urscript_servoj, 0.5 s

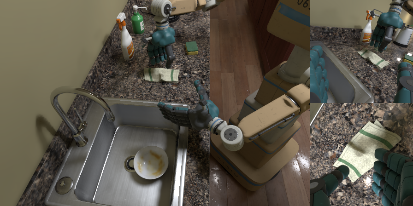R joints 14 47 94 -126 99 -78, 483 -447 961, 10 12 -99, -5 -99 -13, 53, tips 0 -41 181, 43 38 184, 14 38 184, -14 38 184, -43 38 184. L joints 49 -4 23 92 -74 -7, 594 -168 989, 0 -99 -11, -97 -2 23, 156, tips 0 97 180, 43 -93 183, 14 -93 183, -14 -93 183, -43 -93 183. Torso joints 640. Camera 974 258 1650, -32 -56 -77, -81 58 -8
servoj([0.2428, 0.8183, 1.6470, -2.1921, 1.7277, -1.3550]) # right
rq_move(168) # right
set_thumb([0.000, -0.041, 0.181]) # right
set_index([0.043, 0.038, 0.184]) # right
set_middle([0.014, 0.038, 0.184]) # right
set_ring([-0.014, 0.038, 0.184]) # right
set_little([-0.043, 0.038, 0.184]) # right
servoj([0.8581, -0.0737, 0.3965, 1.6134, -1.2923, -0.1291]) # left
rq_move(0) # left
set_thumb([0.000, 0.097, 0.180]) # left
set_index([0.043, -0.093, 0.183]) # left
set_middle([0.014, -0.093, 0.183]) # left
set_ring([-0.014, -0.093, 0.183]) # left
set_little([-0.043, -0.093, 0.183]) # left
set_torso([0.640])

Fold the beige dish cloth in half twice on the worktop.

servoj([0.3060, 0.7570, 1.6079, -2.3001, 1.8061, -1.7282]) # right
rq_move(148) # right
set_thumb([0.000, -0.048, 0.181]) # right
set_index([0.043, 0.046, 0.184]) # right
set_middle([0.014, 0.046, 0.184]) # right
set_ring([-0.014, 0.046, 0.184]) # right
set_little([-0.043, 0.046, 0.184]) # right
